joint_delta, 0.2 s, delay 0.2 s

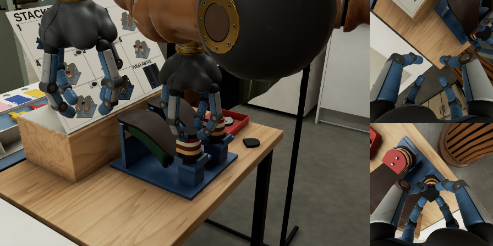R joints 8 -14 -17 103 -4 -90 -77, 420 -155 148, 0 0 -100, 7 100 0, 37, tips 0 -27 179, 28 0 178, 0 29 179, -30 0 178. L joints -32 5 8 101 -1 -106 108, 530 40 268, 0 0 -100, -10 -99 0, 65, tips 0 42 179, 42 0 179, 0 -42 179, -42 0 179. Torso joints 801. Camera 59 504 529, 45 -78 -44, -87 -49 -1

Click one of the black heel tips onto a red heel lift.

R500499500502499499501495t500500500i499500500m500499499r501500500 L500499500500500500500501t500499500i500500500m500500500r500500500
